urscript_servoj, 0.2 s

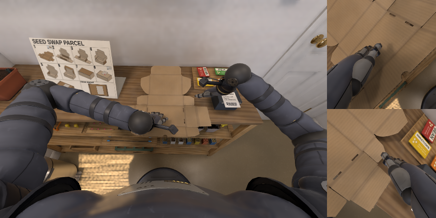R joints 44 49 -43 120 60 -100 48, 438 -213 900, -40 0 -92, 91 9 -40, 28, tips 55 104 74, 26 141 101, 4 154 102, -17 144 98, -40 123 85. L joints 76 29 -104 134 41 -86 96, 344 40 841, -19 4 -98, -95 23 20, 29, tips 55 -104 74, 27 -143 97, 4 -153 102, -18 -145 98, -40 -123 85. Torso joints 669. Base. Head 0 56. Camera 121 0 1368, 56 0 -83, 0 -100 0
servoj([0.7623, 0.8566, -0.7427, 2.0927, 1.0408, -1.7472, 0.8298]) # right
rq_move(180) # right
set_thumb([0.055, 0.104, 0.074]) # right
set_index([0.026, 0.141, 0.101]) # right
set_middle([0.004, 0.154, 0.102]) # right
set_ring([-0.017, 0.144, 0.098]) # right
set_little([-0.040, 0.123, 0.085]) # right
servoj([1.3324, 0.5094, -1.8145, 2.3307, 0.7216, -1.4999, 1.6772]) # left
rq_move(177) # left
set_thumb([0.055, -0.104, 0.074]) # left
set_index([0.027, -0.143, 0.097]) # left
set_middle([0.004, -0.153, 0.102]) # left
set_ring([-0.018, -0.145, 0.098]) # left
set_little([-0.040, -0.123, 0.085]) # left
set_torso([0.669])
set_base([0.000, 0.000, 0.0000])
set_head([0.0009, 0.9760])

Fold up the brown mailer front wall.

servoj([0.7537, 0.8933, -0.7029, 2.0470, 1.0856, -1.6370, 0.6559]) # right
rq_move(184) # right
set_index([0.026, 0.143, 0.097]) # right
set_middle([0.004, 0.153, 0.102]) # right
servoj([1.3154, 0.4960, -1.8292, 2.3368, 0.6685, -1.5121, 1.7017]) # left
rq_move(179) # left
set_index([0.027, -0.143, 0.096]) # left
set_middle([0.004, -0.152, 0.102]) # left
set_ring([-0.018, -0.144, 0.098]) # left
set_base([0.000, 0.000, -0.0001])
